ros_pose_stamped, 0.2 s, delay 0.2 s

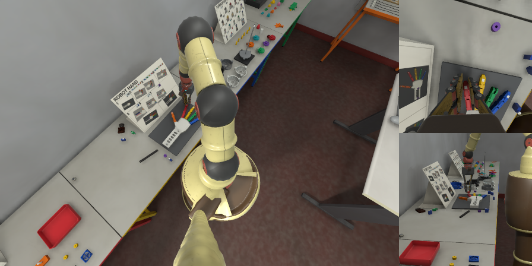R 498 -302 52, -2 10 -99, -95 -33 -1, 15. Camera 16 141 974, 26 -31 -91, -77 -64 0
pose: {position: {x: 0.4984, y: -0.3017, z: 0.0525}, orientation: {x: -0.813, y: 0.579, z: 0.039, w: 0.034}}
gripper: {position: 0.0148}

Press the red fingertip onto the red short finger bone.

pose: {position: {x: 0.4997, y: -0.3027, z: 0.0515}, orientation: {x: -0.813, y: 0.579, z: 0.039, w: 0.034}}
gripper: {position: 0.0005}
